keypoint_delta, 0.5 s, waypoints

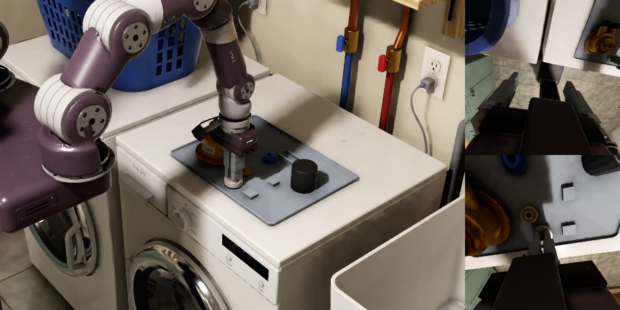R 22 996 1425, 0 100 0, 66 0 -75, 9. L -240 740 1665, 0 100 0, 65 0 -76, 94. Base. Camera 1031, 1 55 83, 100 -2 0

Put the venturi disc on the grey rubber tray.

R500491499503500496497500503 L500500500500500500500500500 B500500500
